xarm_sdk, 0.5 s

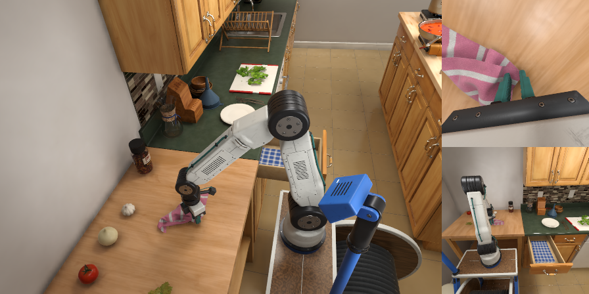R 655 45 936, 0 0 -100, -74 67 0, 18. Camera 305 666 1924, 24 -71 -66, -96 -26 -8
arm.set_servo_cartesian([655.2, 45.4, 936.1, 179.7, 0.1, -132.0])
arm.set_gripper_position(140)

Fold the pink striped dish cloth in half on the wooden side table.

arm.set_servo_cartesian([655.3, 45.5, 931.6, 179.8, 0.1, -132.0])
